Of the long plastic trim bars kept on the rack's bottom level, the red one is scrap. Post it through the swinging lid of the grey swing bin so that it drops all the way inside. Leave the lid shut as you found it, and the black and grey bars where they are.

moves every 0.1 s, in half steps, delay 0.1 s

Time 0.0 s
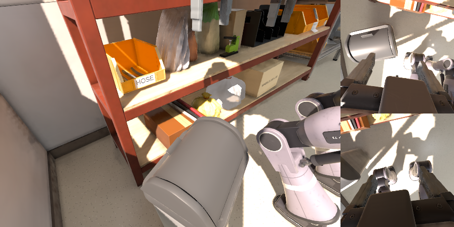C537 R604533430499600501583500556094e664474471 L528524378500600500584500555094e528442312

hold
R500504500 L500504500
R500518500e500518500 L500518500e500518500
R500534500e500536500 L500534500e500536500
R500548500e500546500 L500546500e500544500
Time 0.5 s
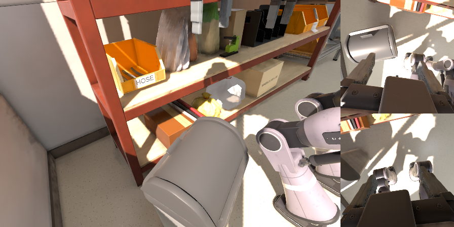C537 R604537430499600500583500556094e664478471 L528528378500600499584500555094e528446312

R500554500e500548500 L500554500e499544504
R500552500e500548500 L500552500e499546504
R500548500e500546500 L500548500e500546500
R500542500e500544500 L500544500e501546498
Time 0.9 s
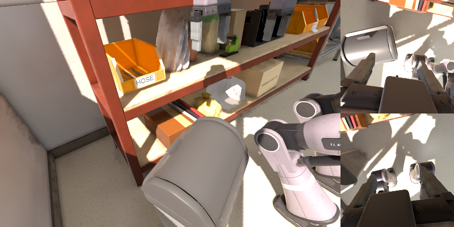C537 R604547430499600500583500556094e664486471 L528538378500600499584500555094e527453312

R500542500e500544500 L500544500e501546498
R500536500e500542500 L500536500e501544496
R500522500e500530500 L500522500e501534496
hold
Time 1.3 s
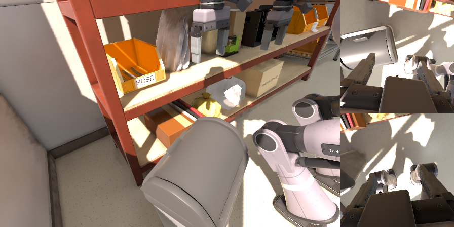C537 R604556430499600500583500556094e664495471 L528546378500600500584500555094e528463312

L500500500
hold
hold
R500502500
L501508498504500501460
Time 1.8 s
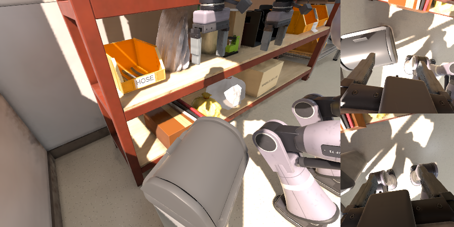C537 R604556430499600501583500556094e664497471 L528546378500600500584500555094e528465311

L501526496510498501460
L499548496518496503460
L501570496528496505500e503572445
L503584503534496505461e506564454
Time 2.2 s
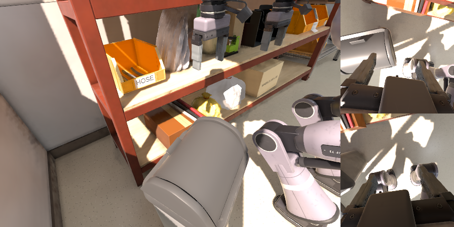C537 R604556430499600500583500556094e664497471 L528552378499600507583497556073e527470307

L507594514536494506500e503556474
L509598521533494509500e499578479
L511598528528494510500
L509596538524494511500
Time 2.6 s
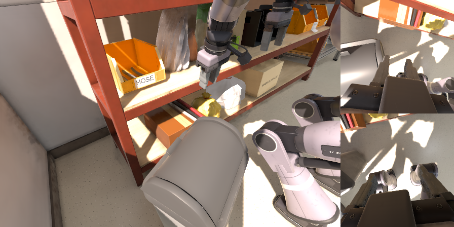C537 R604556430499600500583500556094e664497471 L529571380494595531581486557034e528486299

L506594545522492512500
L508590554519492515500e562674500
L509586558514494516500e570656519
L510582563512496518500
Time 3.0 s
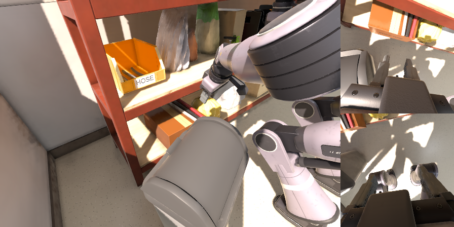C537 R604556430499600501583500556094e664497471 L532593392484587547580484558034e540529297

L511578567509496519500
L512576570509496521500
L514574570508498523500
L514570570506498524500
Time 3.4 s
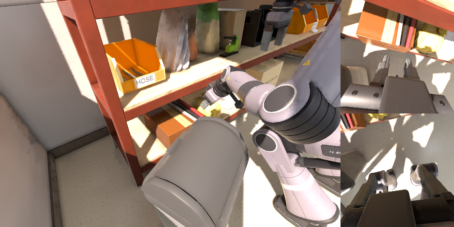C537 R604556430499600501583500556094e664497471 L535607405473581553581489558034e550547306

L512568570506500524500
L509558560505500520500
L506546545504500516500
L503530528501500511500
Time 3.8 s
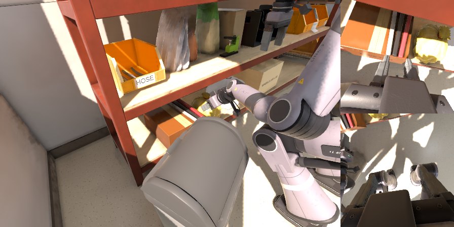C537 R604556430499600501583500556094e664497471 L538621420461572557582499557034e564560320

hold
L498504499
hold
hold
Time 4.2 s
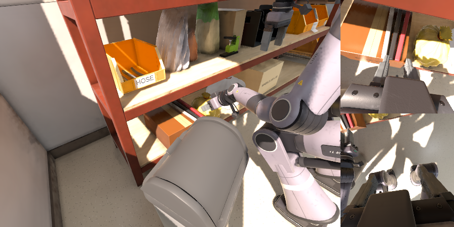C537 R604556430499600501583500556094e664497471 L538625424457570558582503557034e568562324

hold
hold
L499502498
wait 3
Le488494499
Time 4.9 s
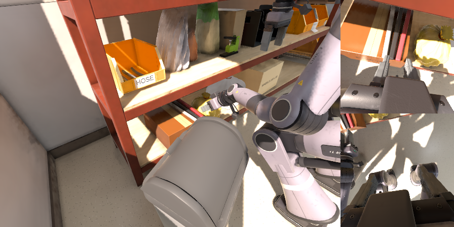C537 R604556430499600501583500556094e664497471 L538625423457570558582503557034e568562324

L500498500e471488500
Le462486502
L499498502e462484504
L501502502e463484507
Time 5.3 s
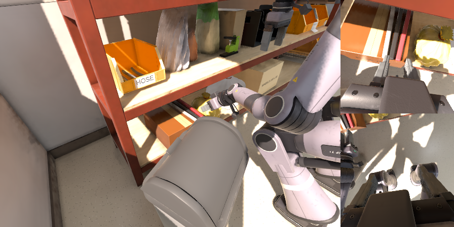C537 R604556430499600501583500556094e664497471 L538625423457570557582503557034e561560325

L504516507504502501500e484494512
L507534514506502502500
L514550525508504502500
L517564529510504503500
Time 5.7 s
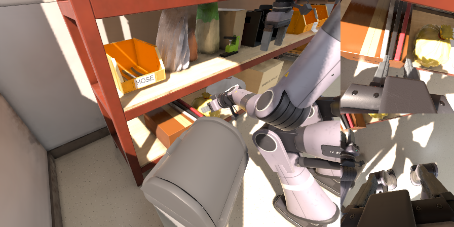C537 R604556430499600501583500556094e664497471 L539630425457568560583502556034e563561329

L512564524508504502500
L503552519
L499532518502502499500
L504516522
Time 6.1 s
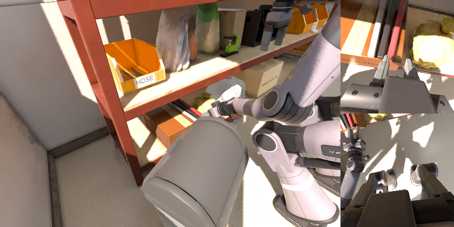C537 R604556430499600501583500556094e664497471 L541641430458565564584501555034e570564337

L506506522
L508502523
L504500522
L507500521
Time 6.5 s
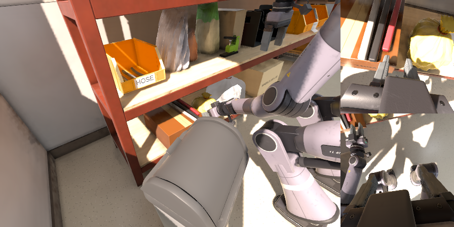C537 R604556430499600501583500556094e664497471 L542643435459564565584500554034e572564343

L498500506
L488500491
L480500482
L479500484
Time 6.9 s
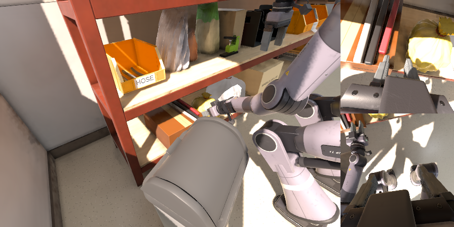C537 R604556430499600501583500556094e664497471 L541643436459564564584500554034e572564344

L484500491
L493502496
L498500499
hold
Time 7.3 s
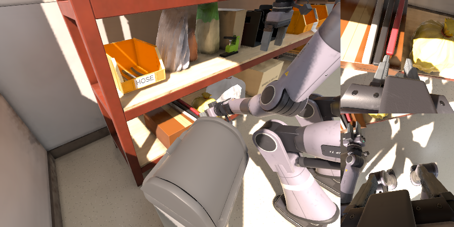C537 R604556430499600501583500556094e664497471 L538643434459564564584500554034e571563343

hold
L495500509
L490498520
L493498527
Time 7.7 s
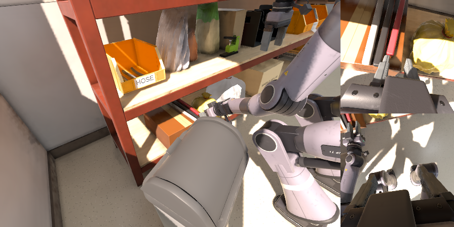C537 R604556430499600501583500556094e664497471 L537643435459564564584500554034e571563343

L501500525
L506500522
L509500521
L507500521
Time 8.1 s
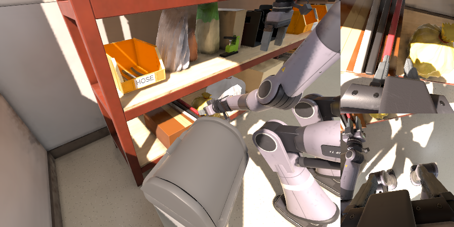C537 R604556430499600501583500556094e664497471 L538643441459564564584500554034e572562350

L505500520
L497500505
L488500491
L480502482
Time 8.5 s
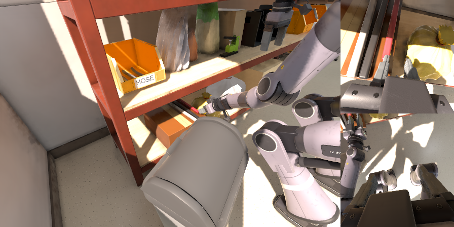C537 R604556430499600501583500556094e664497471 L537643442459564564584500554034e572562352

L478500484
L482500489
hold
hold
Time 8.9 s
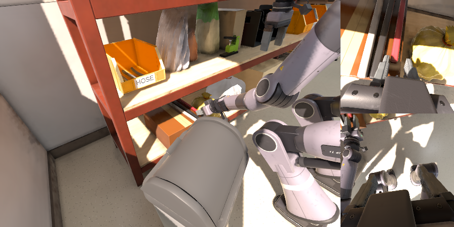C537 R604556430499600501583500556094e664497471 L534643440459564564584500554034e570562351

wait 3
L502500501
hold
L501500502
hold
